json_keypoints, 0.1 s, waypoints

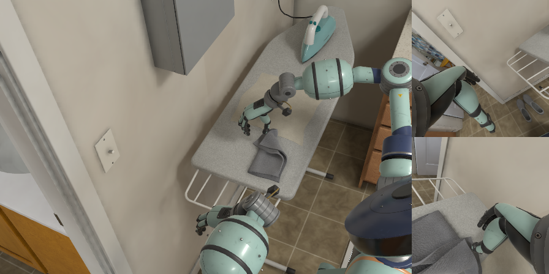R 533 -405 947, -4 -4 -100, 93 37 -5, 41, tips 15 19 125, 21 74 125, 4 75 125, -13 75 122. L 426 52 1061, 0 0 -100, -100 0 0, 96, tips 15 12 123, 21 -106 124, 4 -106 125, -13 -107 122. Camera 117 577 2097, 36 -57 -74, -89 -45 -8
{"right": {"points": [537.4, -400.5, 1067.0, 504.9, -416.0, 948.6, 561.2, -393.7, 945.7], "thumb": [15.0, 18.9, 124.7], "index": [21.3, 74.5, 125.4], "middle": [4.2, 74.5, 124.8], "ring": [-12.7, 74.9, 121.8]}, "left": {"points": [426.3, 52.2, 1181.2, 368.3, 52.4, 1061.2, 484.3, 52.4, 1061.2], "thumb": [15.0, 12.0, 123.1], "index": [21.1, -105.6, 124.2], "middle": [4.0, -106.2, 125.3], "ring": [-12.6, -106.9, 121.5]}}

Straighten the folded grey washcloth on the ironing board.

{"right": {"points": [543.4, -398.9, 1058.7, 506.9, -418.9, 941.5, 565.6, -390.8, 936.6], "thumb": [15.0, 15.9, 124.7], "index": [21.3, 77.5, 125.4], "middle": [4.2, 77.5, 125.8], "ring": [-12.7, 77.8, 121.8]}, "left": {"points": [426.3, 52.0, 1181.2, 368.4, 52.2, 1061.2, 484.4, 52.1, 1061.2]}}
